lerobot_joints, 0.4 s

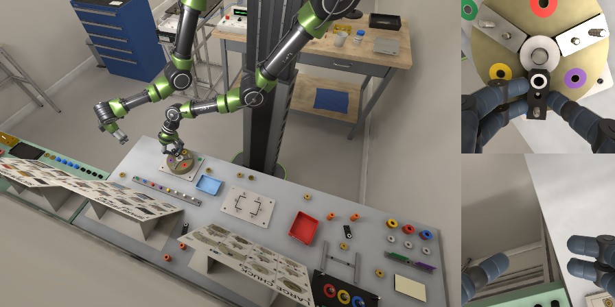R joints 32 17 69 -37 -70 -109, 486 -554 951, 0 0 -100, 9 100 0, 50, tips 0 -34 131, 12 33 132, -12 33 132. L joints -61 25 53 -32 -49 -127, 400 -265 928, 0 0 -100, 92 -40 0, 15, tips 0 16 145, 12 -17 145, -12 -16 146. Torso joints 841. Base. Camera 798 337 1808, -48 -32 -81, -50 86 -4
{"right_j1.pos": 32.5, "right_j2.pos": 17.1, "right_j3.pos": 69.3, "right_j4.pos": -37.3, "right_j5.pos": -69.6, "right_j6.pos": -109.4, "right_grip.pos": 40, "right_thumb_x.pos": 0.0, "right_thumb_y.pos": -34.1, "right_thumb_z.pos": 130.7, "right_index_x.pos": 11.5, "right_index_y.pos": 33.0, "right_index_z.pos": 131.9, "right_middle_x.pos": -11.5, "right_middle_y.pos": 32.7, "right_middle_z.pos": 131.9, "left_j1.pos": -61.0, "left_j2.pos": 25.1, "left_j3.pos": 52.9, "left_j4.pos": -31.5, "left_j5.pos": -48.7, "left_j6.pos": -127.5, "left_grip.pos": 12, "left_thumb_x.pos": 0.0, "left_thumb_y.pos": 16.0, "left_thumb_z.pos": 144.5, "left_index_x.pos": 11.5, "left_index_y.pos": -16.8, "left_index_z.pos": 145.3, "left_middle_x.pos": -11.5, "left_middle_y.pos": -16.1, "left_middle_z.pos": 145.8, "t1.pos": 841.2, "forward.pos": 0.0, "left.pos": 0.0, "turn_left.pos": 0.0}

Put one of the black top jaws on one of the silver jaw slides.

{"right_j1.pos": 32.5, "right_j2.pos": 17.1, "right_j3.pos": 69.2, "right_j4.pos": -37.3, "right_j5.pos": -69.6, "right_j6.pos": -109.4, "right_grip.pos": 40, "right_thumb_x.pos": 0.0, "right_thumb_y.pos": -34.5, "right_thumb_z.pos": 131.0, "right_index_x.pos": 11.5, "right_index_y.pos": 33.3, "right_index_z.pos": 132.0, "right_middle_x.pos": -11.5, "right_middle_y.pos": 33.4, "right_middle_z.pos": 132.0, "left_j1.pos": -61.0, "left_j2.pos": 25.2, "left_j3.pos": 52.5, "left_j4.pos": -31.7, "left_j5.pos": -48.4, "left_j6.pos": -127.3, "left_grip.pos": 14, "left_thumb_x.pos": 0.0, "left_thumb_y.pos": 18.3, "left_thumb_z.pos": 144.6, "left_index_x.pos": 11.5, "left_index_y.pos": -19.0, "left_index_z.pos": 145.3, "left_middle_x.pos": -11.5, "left_middle_y.pos": -18.2, "left_middle_z.pos": 145.6, "t1.pos": 841.1, "forward.pos": 0.1, "left.pos": -0.1, "turn_left.pos": 0.0}
